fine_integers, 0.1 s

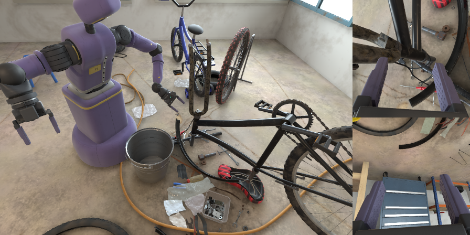R 405 -384 715, 45 -12 -88, 26 97 0, 68. L 410 300 392, 74 30 -60, -7 -85 -52, 56. Camera 941 -456 1158, -43 59 -68, 79 61 3
40507,-38376,71536,3434,26347,-907,6800,41050,30046,39221,-24257,3926,-10488,5599

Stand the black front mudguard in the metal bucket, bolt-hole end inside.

40515,-38401,71514,3436,26349,-904,6800,40772,30972,38696,-24257,2242,-11655,5599
